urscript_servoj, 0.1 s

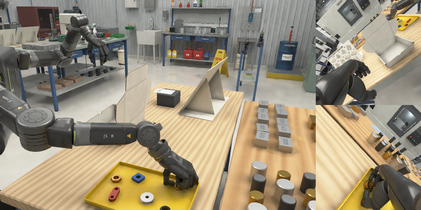R joints 70 53 -67 48 61 -51 25, 621 -564 1, 0 0 -100, 89 -45 0, 18, tips 18 23 107, 17 68 108, 6 44 67, -10 40 60, -21 40 54. L joints 80 45 -37 109 84 -99 15, 451 184 282, 0 0 -100, -75 66 0, 50, tips 14 -14 124, 21 -79 125, 4 -79 125, -12 -80 121, -27 -82 109. Torso joints 283. Base. Camera 347 -1157 538, 29 89 -36, 95 -31 1
servoj([1.2295, 0.9214, -1.1612, 0.8335, 1.0730, -0.8840, 0.4432]) # right
rq_move(208) # right
set_thumb([0.018, 0.023, 0.107]) # right
set_index([0.017, 0.068, 0.108]) # right
set_middle([0.006, 0.044, 0.067]) # right
set_ring([-0.010, 0.040, 0.060]) # right
set_little([-0.021, 0.040, 0.054]) # right
servoj([1.3976, 0.7847, -0.6470, 1.8994, 1.4581, -1.7241, 0.2544]) # left
rq_move(122) # left
set_thumb([0.014, -0.014, 0.124]) # left
set_index([0.021, -0.079, 0.125]) # left
set_middle([0.004, -0.079, 0.125]) # left
set_ring([-0.012, -0.080, 0.121]) # left
set_little([-0.027, -0.082, 0.109]) # left
set_torso([0.283])
set_base([0.000, 0.000, 0.0000])

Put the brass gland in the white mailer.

servoj([1.2392, 0.9258, -1.1600, 0.8455, 1.0694, -0.8989, 0.4475]) # right
rq_move(248) # right
set_thumb([0.017, 0.032, 0.104]) # right
set_index([0.019, 0.057, 0.103]) # right
set_middle([0.006, 0.044, 0.064]) # right
set_ring([-0.010, 0.041, 0.057]) # right
set_little([-0.021, 0.040, 0.052]) # right
set_thumb([0.015, -0.014, 0.124]) # left
set_base([0.000, 0.000, 0.0002])
